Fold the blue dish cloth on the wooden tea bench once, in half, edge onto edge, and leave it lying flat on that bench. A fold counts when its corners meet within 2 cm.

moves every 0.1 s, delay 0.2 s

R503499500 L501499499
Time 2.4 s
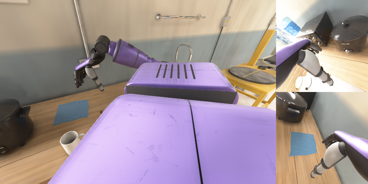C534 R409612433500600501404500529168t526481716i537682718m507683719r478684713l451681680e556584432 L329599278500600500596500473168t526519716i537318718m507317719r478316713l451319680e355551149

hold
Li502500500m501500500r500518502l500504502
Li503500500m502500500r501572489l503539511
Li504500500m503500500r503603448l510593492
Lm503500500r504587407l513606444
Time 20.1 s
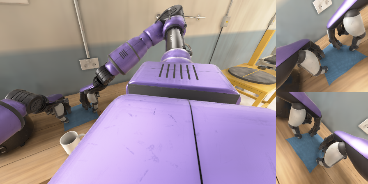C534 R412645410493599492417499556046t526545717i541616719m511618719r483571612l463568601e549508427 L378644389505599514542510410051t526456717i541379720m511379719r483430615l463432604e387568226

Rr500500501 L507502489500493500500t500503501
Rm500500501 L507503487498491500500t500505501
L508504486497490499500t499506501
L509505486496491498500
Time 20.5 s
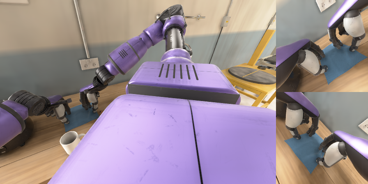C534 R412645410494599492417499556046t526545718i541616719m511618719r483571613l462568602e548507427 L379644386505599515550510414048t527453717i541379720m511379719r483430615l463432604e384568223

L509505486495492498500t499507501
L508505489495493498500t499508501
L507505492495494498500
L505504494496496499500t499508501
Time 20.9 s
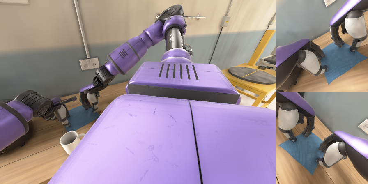C534 R412645410494599492417499556046t526545718i541616719m511618719r483571613l462568602e548507427 L382645380506599512563506422049t527454717i541379720m511379719r483430615l463432604e383567222

L504503496t499508501
L503503497499500500500
L501503498499500500500
Lt500505501m501500501
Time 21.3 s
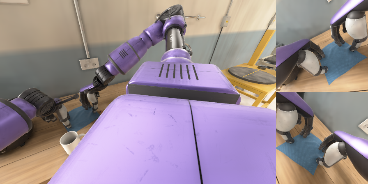C534 R412645410493599492417499556046t526545718i541616719m511618719r483571613l462568602e548507427 L384645378507599509567502426052t526458718i541379720m511379719r483430615l463432604e385566224

L501502499
hold
Lt500503501
Rt500502499i500499500m500499500 Lt500497500i500505500m500504501
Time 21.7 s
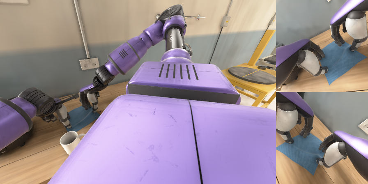C534 R412645410493599492417499556046t526545718i541616719m511618719r483571613l462568602e548507427 L384645378507599508567501426054t526460718i541379720m511380719r483430615l463432604e385566224

Rt500507499i500496500m500497500r500500499l501501499 L501503499t500494500i500506500
Rt501512497i499494499m500494498r500500495l501501496 L501503499499500500500t500493499i500506500m500505500
Rt501515497i499492499m500493498 Lt500493500i500506500m500506500
R502502500t501513497i499493498m500493498r500500495l501501496 Lt500494500i500506500
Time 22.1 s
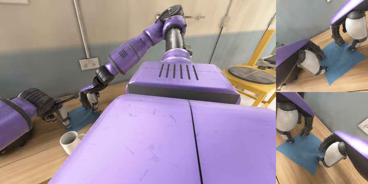C534 R412645410493599492417499556040t527549717i541614719m511616719r483571613l463569602e548507427 L384645378507599508567501426046t526457718i541384720m511384719r483430615l463432604e385566224

R502501500i500495499r500501495l501501496 Lt500495500i500506500m500504501
Rt500505499i500496499m500496500r500501495l501501496 Lt500494499i500506499m500505500
R503501500i500497500r500501495l500501496 Lt500494499i500506499
Rt500503500m500497500r499501495l500501496 Lt500495500i500505500m500505500
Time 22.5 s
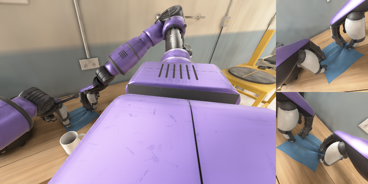C534 R412646410494599492417499556017t528563714i540606717m511608716r483571606l463570596e548508427 L384645378507599508567501426033t526450718i541391720m511390719r483430615l463432604e385565225

R502501499t500503500i500498500r499501495l500501496 L501503498t500496500i500504500
R502502500t500503500i500497500m500498501r499502496l500501497 Lt500496500i500504500m500503501
R502502500t500503500i500497500m500498501l500502498 L501503499t500495500i500505500m500504501
Ri500497500m500498501r500503498
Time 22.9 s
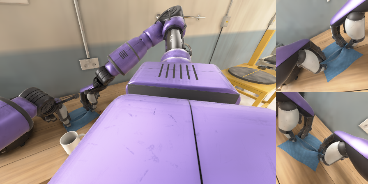C534 R412646410494599492417499556010t528567714i540603717m511604716r483572600l462572591e548508427 L384645378507599508567501426021t527444718i541398719m511396718r483430615l463432604e385566225

Rt500503500i500497500m500498501 Lt499495500i500504500m500504501
Rt500503500i500497500m500497501 Lt499495500i500505500m500504501
R503503500i500497500r499501499 Lt500495500i500505500m500504501
Rt500503499i500497499m500497500 Lt500495500i500505500m500504501
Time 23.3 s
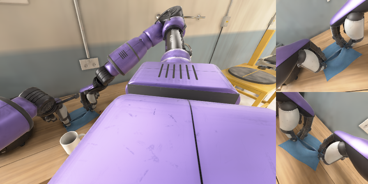C534 R412646410493599492417499556004t528570714i540599717m511601716r483575598l461574589e548508428 L384645378507599508567501426010t526439718i541403719m511402719r483430615l463432604e385566225

Rt499503499i500497499 Lt500495500i500505500m500504501
Ri500497500m500498501 L501504498t500495500i500505500m500504501
Rt500503500 Lt500495500i500505500m500504501
Rm500499501 Lt500495500m500499501
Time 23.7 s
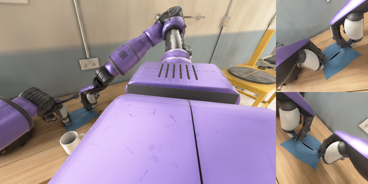C534 R412646410493599492417499556000t528572713i540596717m511597715r482575598l461574589e548509428 L384645378507599508567501426000t526433718i542409720m511408719r483430615l463432604e385566225

Rt500504499i499497499m500499500 L501504498t500494499
Rt500505499i499496499m500498500 Lt500497499m500501500
Lt500491497i498505498m499504499r500500498l501500498
Lt501485495i498508497m499507498r500500495l501499495
Rt500506499i499495499m500498501 Lt501481493i497509496m499509496r500500495
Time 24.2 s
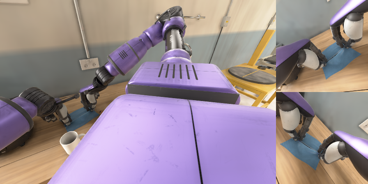C534 R412646410493599492417499556000t527573714i540596718m511596715r482575598l461574589e548509428 L384645378507599508567501426000t527430718i542411720m511409719r483430615l463432604e385566225

Rt500506498 Lr500500495l501499496
Rm500497500 Lr500499495l501499496
Rt500507498i499494498m500497500 Lm499508497r500499495l501499496
R504502499 L500502498r500499495l501499496
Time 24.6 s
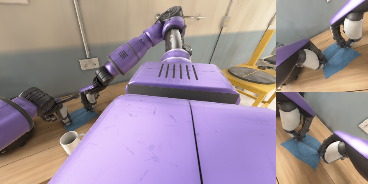C534 R412646410493599492417499556000t527573715i540595718m511595716r482575598l461574589e548508428 L384645378507599508567501426000t526430718i541413719m511410718r483430610l463431599e385566225

R504497499 L500499498r499499495l500499496
R504492500t501508497i499494498m499497499 L500495498500500499500r499499495l500499496
R503487500i499493498 L501489498r499499496l500499496
R503484498m500497499 L503485497r500498497l500499497
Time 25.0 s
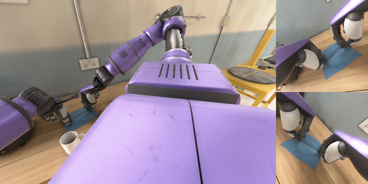C534 R412645410494599492417499556000t527573715i541595718m511594717r482575598l461574589e549508427 L384645378507599507567501426000t526430718i541413719m511410719r483429604l463429594e385565225

R504485497t500507498i499494498 L504485497r500498498l500498498
R504489498t500502499i500497499m500500501r500501499l500500499 L503490498r499498498
Rt500503499 L502496499r499497498
L501499499
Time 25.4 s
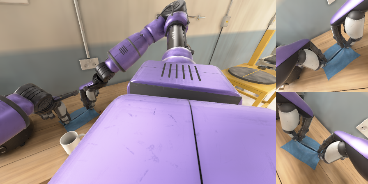C534 R413639409493599492417499556000t527572715i541594719m511593717r482575598l461574589e550502424 L385640377508599508567501426000t526430718i541413719m510410719r483427599l462427590e384563224

Rt500501500
Ri499498500l501500500
hold
Rt500501500
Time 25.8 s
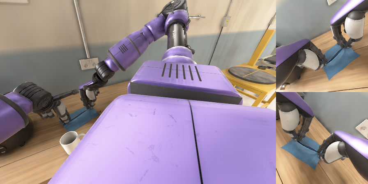C534 R413639409494599491417500556000t527572715i541594719m510594718r482575597l461574588e550501424 L385639377508599508567501426000t526430718i541413719m510410719r482425598l461426589e384563223

Ri500498499
R502499499
Rt500502500
hold
hold
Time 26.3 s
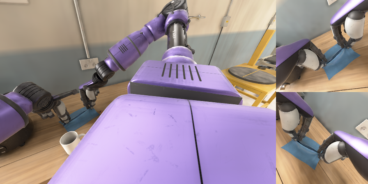C534 R413639409494599491417500556000t527571716i541593719m510594718r482576597l461574588e550501424 L385639377508599508567500426000t526430718i541413719m510410719r482425598l461426589e384563223

hold
hold
Ri499498500
hold
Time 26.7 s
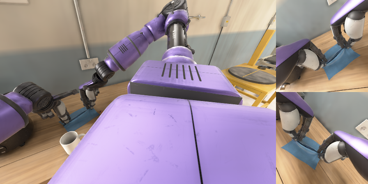C534 R413639409494599492417500556000t527571716i541593719m510594718r482576597l461574588e550501424 L385639377508599508567500426000t526429718i541413719m510410719r482425598l461426589e384563223

Rm500499500
Rt500503499i500498499
hold
hold
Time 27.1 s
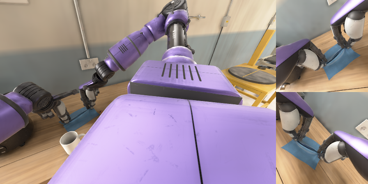C534 R413639409494599492417500556000t527571716i541593719m510594718r482576597l461574588e550501424 L385639377508599508567500426000t526429718i541413719m510410719r482425598l461426589e384563223

hold
hold
hold
hold
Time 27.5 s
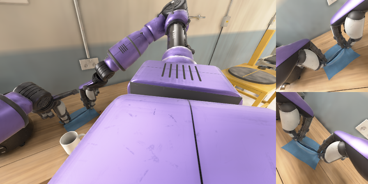C534 R413639409494599492417500556000t527571716i541593719m510594718r482576597l461574588e550501424 L385639377508599508567500426000t526429718i541413719m510410719r482425598l461426589e384563223

hold
hold
hold
hold
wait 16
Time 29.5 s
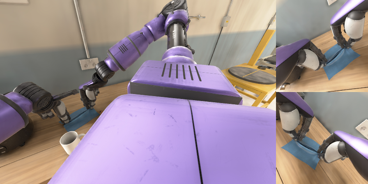C534 R413639409494599492417500556000t527571716i541593719m510594718r482576597l461574588e550501424 L385639377508599508567500426000t527429717i541413719m510411719r482425598l461426589e384563223

hold
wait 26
R502505500500499501500 L502505500
R501510501e486518511 L503510500500499501500
R502513501t500504499i499497499m500498499e484520511 L502513500
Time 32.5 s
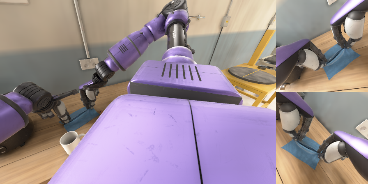C534 R413639409494599492417499556000t527571716i541593719m510594718r482576597l461574588e550501424 L385639377508599508567501426000t527429717i541413719m510411719r482425598l461426589e384563224

R502512500t500503499e486520511 L501511500
R502507499t501504499 L501507499
R502502500t500503500m500499500 L501502499
L501501499
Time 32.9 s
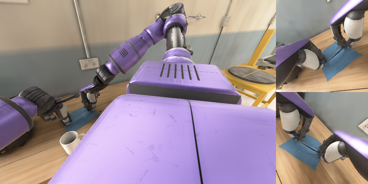C534 R413644409493599491417499555000t526571716i541593719m510593718r482576597l461574588e549506426 L385644377507599507567501426000t527429717i541413719m510411719r482425598l461426589e385566224

R502500499t500503499
Rm500498499
hold
Rt501504499r500500501l501499501 Li498508497
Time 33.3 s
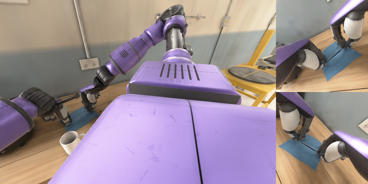C534 R413645409493599491417499555000t526572717i541592719m511593718r482576597l461574588e549507427 L385645377507599508567501426000t527429717i541413719m510411719r482425598l461426589e385566224

R502499500501500500500t500496500i501505501m500506501r500499503l502498503 Lt501494497i500498500m500497499r500501503l501501502
Rt500480501i501517501m501520501r500496511l503495507 L501500499500501500500t500515500i501479502m501481500r500501507l502504509
Rt500470502i500524501m500525501r500498511l501498509 Lt500526500i503466500m501471501r501506512l501503509
Rt500474501i500528501m500523501r500498508l501498507 Lt499532502i501470500m500475500r500503513l501503511
Rt500483500i500517500m500520500r500500504l500499504 Li499481499m500481501l501502507
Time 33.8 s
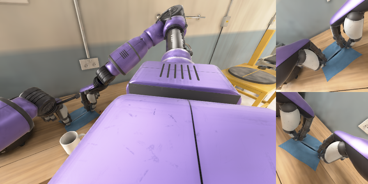C534 R413645409493599492417498555006t526566717i541598719m511599718r483573601l462571592e549508427 L385645377507599507567501426000t527429716i542408720m511406718r482426601l462428592e385566224

Rt500490499m500515500r500500504l500500503 Lm500488500r500500504l501502505
Rt500493500m500511500r500500504l501500503 Lt500502500i499498500m500495501r500500502
Rt500495500m500505501r500500504l501500503
Rt500500501i500499500m500505501r500498503l501499504
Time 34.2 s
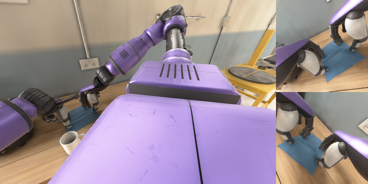C534 R413645409493599492417498555060t526540717i542624720m511628718r483572611l462569600e549507427 L385645377507599508567501426057t526460718i542376720m511376719r483430614l463432603e385566224

Rt500508499i500497499m500499500r500499500l501500501 Lr500500501
Rt501515498i499494499m500494499r500500495l501501496 L501501500
Rt501518497i499493499m500491499r500500495 L502502500
Rm500493499r500500495l501501496 L502503499
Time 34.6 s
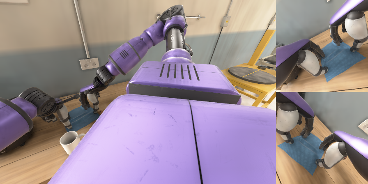C534 R413645409493599492417498555063t526539717i542623719m511632719r483571615l463568604e549507427 L385645377507599508567501426058t526460718i542376720m511375719r483430615l463432604e385566224

Rt499490502i501506501m500498501r500500504l500499503
Rt499485503r500500504l500499503 L501502499
hold
Rr500500503l500500503
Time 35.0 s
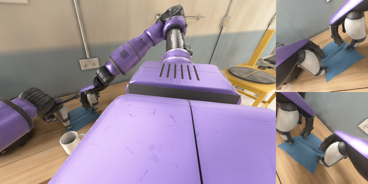C534 R413645409493599492417499555041t527553715i541618719m511624718r483571610l463569599e549508427 L385645377507599508567501426058t526460718i542376720m511375719r483430616l463432604e385566224

Rt500498500 Lt501500500
R502500500m500500501
R502501500t500498500 Lm500500501
Rm500501501
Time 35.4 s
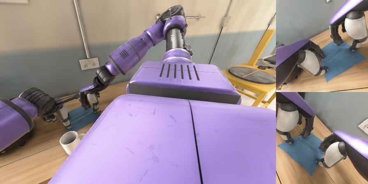C534 R413645409493599492417498555057t526540718i542624719m511624719r483571616l462568604e549508427 L385645377507599508567501426058t526460718i542376720m511376719r483430616l463432604e385566224

hold
Lt500500499
hold
Rm501502501 L502502499500500499500
Lm501500500
Lt500500501
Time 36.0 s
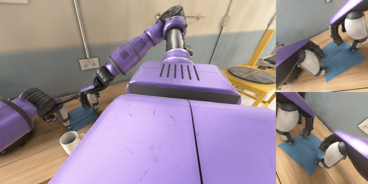C534 R412645409493599493417498555058t526539717i542624719m511623719r483571616l462569605e549508427 L385645377506599508567502425058t526460717i542376720m511376719r483430616l463432604e385566224

Rt499499501
Rm500503501 L502501500
L502501499501500501500
R503502500 L503500498503500502500m499499501
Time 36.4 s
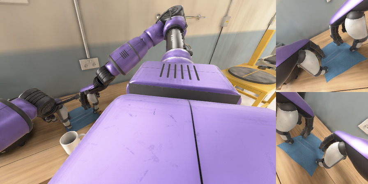C534 R413645409493599493417498555058t526539718i542624719m512623719r483571616l462569605e549508427 L385645377507599508567502426057t526460718i542376720m512376719r483430616l463432604e384567224

L504500497503500502500
Rm499502501 L504501497t500501500m499500500
L505503497500500501500
L506503496
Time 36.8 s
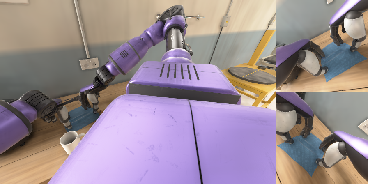C534 R413645409493599492417498555058t526540718i542624719m512625719r483571616l462569605e549507427 L385644377504599511567506426057t526459718i542376720m511375720r483430616l463432604e383567222

Rt500499500 L507503495500500500500
L507502495t500504501
L505503495t500505501
L505503497
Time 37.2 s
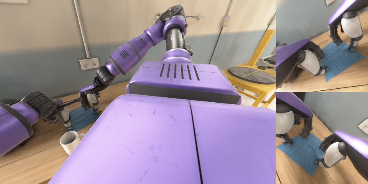C534 R413645409493599492417498555058t526540718i542624719m511625719r483571616l462569605e549507427 L387645375504599512567506426055t526458717i542376720m511376720r483430616l463432604e382567221

R502502500t500499499 L504503498t499505501
Rm500501500 Lt499506501
hold
hold
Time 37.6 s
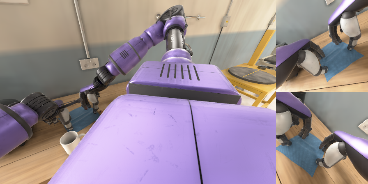C534 R413645409493599492417498555058t526540718i542624719m511625719r483571616l462569605e549508427 L388645374504599512567506426056t527458717i542376720m511376720r483430616l463432604e382567220

Lt499506501
R503501500t500500501 L502502499t499499500i500505500m500505500
R503497500m501501501 L502499499t500489500i500513500m500513500
R502493500 L502495499t500488500
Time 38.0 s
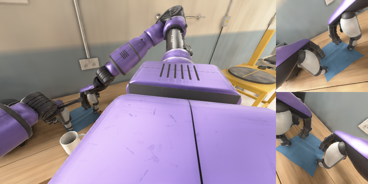C534 R413645409493599493417498555059t526539717i542624719m511625719r483571616l462569605e549508427 L388645374504599511567506426057t526459718i542376720m511376720r483430616l463432604e382567220

R502491499501499499500 L500492501499502501500t500490500i500507500m500506500
R502491498501498499500m500499500 L498492504497504501500i500502500m500503500
R502495498502497499500 L496495506496504501500t500498499i500503499m500503499r500500499
R502498499502497498500 L495498506497504501500t501493498i499507499m500506498r500499495l500499496
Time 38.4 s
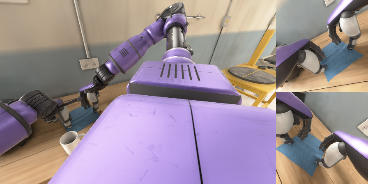C534 R413642409494600493416499554060t526539718i542624719m512626720r483571616l462569605e550505426 L388643374504599510565505424033t526448718i542389720m511388720r483430616l463432604e382566220

R502501499501497499500 L496501505498503501500t500499500i499500500m501500500r499500500l500499500
R502502498501498500500 L497502502499502501500t499501501i500498501m500498501r500500502l500500501
R503502500501499500500 L500502501m500497501r500500503
R502502500 L502501501
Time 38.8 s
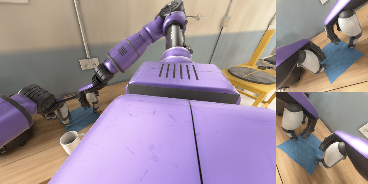C534 R413642408496600495414499551059t526539718i542624719m512625720r483571616l462569605e548503425 L386643377504600503560500420026t527444717i541392719m511391719r482430614l462431603e386564225

hold
L501499499
hold
hold
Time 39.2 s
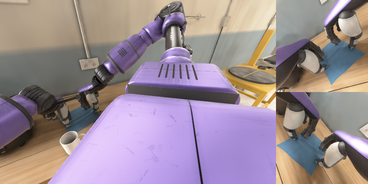C534 R413643408496600496414499550059t526539718i542624719m512625720r483571616l462569605e547504426 L386644377503600504560501420031t526446718i541390720m511389719r483430616l462432604e386565225

hold
hold
L500499499
hold
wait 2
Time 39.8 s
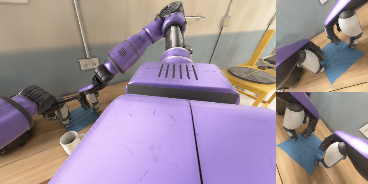C534 R413643408496600496414499550059t526539718i542624719m512625720r483571616l462569605e547504426 L385644377503600504560501420031t526447718i541390720m511389719r483430616l462432604e385565225

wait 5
R503498499t500504500i500497500m499496500 L502498499t500499500i500501500m500501500
R504498499501499500500t500512500i500489500m499488500 L502497499
Rt500513500i500488500m500487500
Rt500507500i500493500m500494500 Lm500501500
Rt500505499m500497499r499500498l501500499
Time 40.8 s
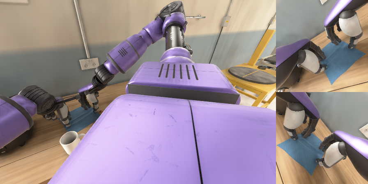C534 R413643408496600496413499550051t526544718i542620720m511620720r483571616l462569605e548504425 L386643377503600504560501420029t526446718i541390720m511390719r483430616l462432604e385565225

Rt500502500i500497500m500497500r499500500l501500500
R502498500t500503499i499498499m500497499r500500499l501500499 L502499499
Rt501509498i499494499m500495498r500500496l500501496
Rt500502500i500499500m500499500r500499500l500499500
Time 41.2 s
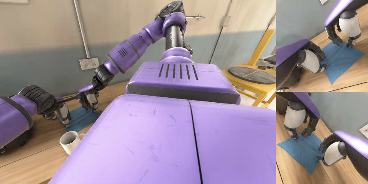C534 R414643408496600496413499550033t526553718i542613720m511612719r482571615l463569604e548504425 L385643377503600504560501420029t526446718i541391720m511391719r483430616l462432604e385565224

Rt500505499i500497500m500497500r500500498l500500498
R502500500t499496501i500501500m500501501r500500503l501499503 L501501499
R502502500 L501502499
hold
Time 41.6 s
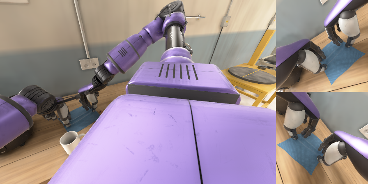C534 R413643408496600496413499550025t527557717i541609719m511608719r483570614l462568603e548504425 L386643377503600504560501420028t526446718i541391720m511391719r483430616l462432604e385565224

Ri500500501
hold
hold
R503499500500500501500
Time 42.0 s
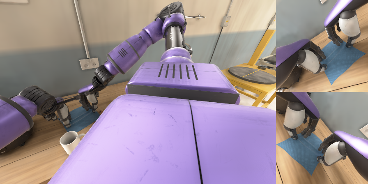C534 R413644408496600496413499550028t526555717i541609719m511609719r483570616l463568605e548504426 L386644376503600504560501420028t526446718i541391720m511391719r483430616l462432604e385565224

R502502500 L501502500501501501500
R502504500 L502504500
R502504500 L502505499
R502503500 L501504499
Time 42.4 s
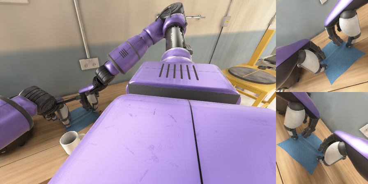C534 R413644408496600496413498550028t526555717i541609720m511609719r483570616l463568605e548506426 L385644377503600505560502420028t526446718i541391720m511391719r483430616l462432604e385566224

hold
R502502500
hold
Lt501500500
